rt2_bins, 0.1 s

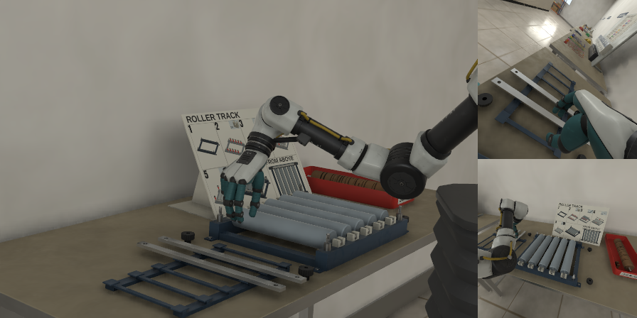R 512 -318 111, -1 1 -100, 52 86 0, 39, tips 15 20 125, 23 73 126, 7 74 125, -10 40 66, -21 39 59. Base. Camera 378 1199 532, 10 -98 -19, -99 -11 5

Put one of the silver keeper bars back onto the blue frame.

0 133 135 117 128 128 128 152 128 128 128 128 128 128 128 128 128 128 128 128 128 128 128 128 128 128
